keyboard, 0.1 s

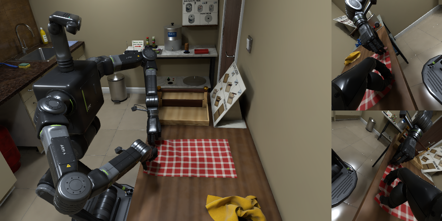R -126 803 791, 1 100 5, 14 -5 99, 39, tips 15 20 124, 24 74 125, 6 74 125, -10 40 66, -21 39 59. L -110 806 952, 0 100 -8, -4 8 100, 0, tips 16 -42 123, 24 -55 125, 7 -54 124, -10 -43 56, -22 -42 50. Base. Camera 833, -2 54 84, 100 4 0

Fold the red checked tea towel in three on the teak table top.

R> f2
